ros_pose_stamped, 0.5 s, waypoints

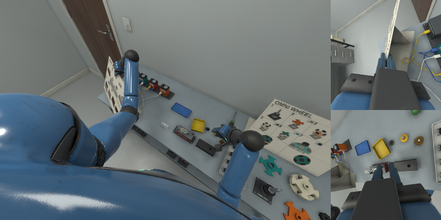R 438 -150 975, 43 31 -85, -30 -84 -46, 23. L 598 555 1052, 2 70 -71, 69 -52 -50, 7. Base. Head 20 56. Camera 97 24 1581, 53 19 -83, 34 -94 0
right_pose: {position: {x: 0.4384, y: -0.1495, z: 0.9752}, orientation: {x: -0.940, y: 0.199, z: -0.188, w: 0.203}}
right_gripper: {position: 0.0229}
left_pose: {position: {x: 0.5985, y: 0.5551, z: 1.0521}, orientation: {x: -0.860, y: -0.341, z: -0.149, w: 0.349}}
left_gripper: {position: 0.0070}
base: {forward: 0.0000, left: 0.0000, turn_left: 0.000}
head: {pan: 0.349, tilt: 0.977}

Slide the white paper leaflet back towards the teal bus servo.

right_pose: {position: {x: 0.4385, y: -0.1497, z: 0.9750}, orientation: {x: -0.940, y: 0.199, z: -0.187, w: 0.203}}
left_pose: {position: {x: 0.6419, y: 0.4994, z: 1.0498}, orientation: {x: -0.802, y: -0.461, z: -0.097, w: 0.368}}
left_gripper: {position: 0.0000}
base: {forward: 0.0001, left: 0.0001, turn_left: 0.000}
